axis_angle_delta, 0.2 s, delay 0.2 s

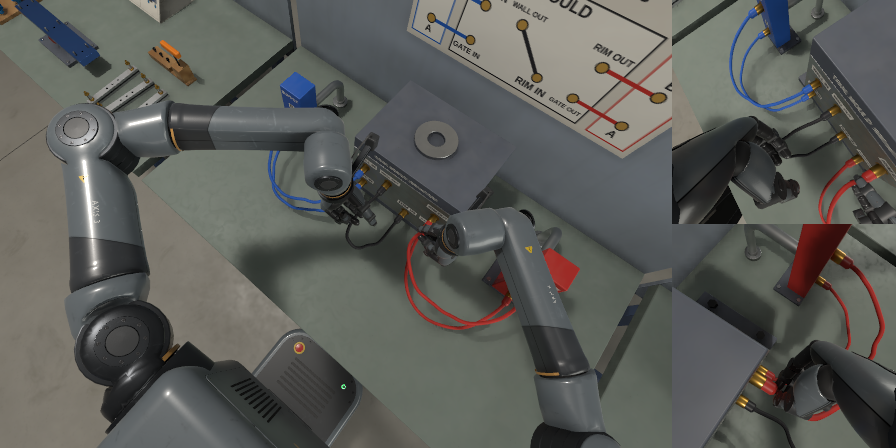R 572 -3 141, 14 70 -70, -2 -71 -70, 2, tips 17 38 124, 24 58 125, 6 55 125, -14 43 56. L 485 119 216, 10 -70 -70, -2 -71 71, 31, tips 17 -23 124, 26 -70 124, 6 -71 125, -13 -40 67. Base. Camera 250 6 871, 27 21 -94, 63 -78 0

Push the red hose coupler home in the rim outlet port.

right position: -0.5 0.1 0.0; rotation: 0.09 -0.78 -0.62 1.0; gripper: 0.0; thumb: 0.6 3.9 -2.1; index: -0.2 -2.1 -0.9; middle: 0.0 -2.0 -1.2; ring: 0.0 -0.1 0.1
left position: 0.4 0.0 -0.2; rotation: 0.02 1.00 0.00 0.3; gripper: 3.1; thumb: 0.0 0.0 0.0; index: 0.0 0.0 0.0; middle: 0.0 0.1 0.1; ring: 0.0 0.0 -0.1
base: 0.1 0.0 0.0
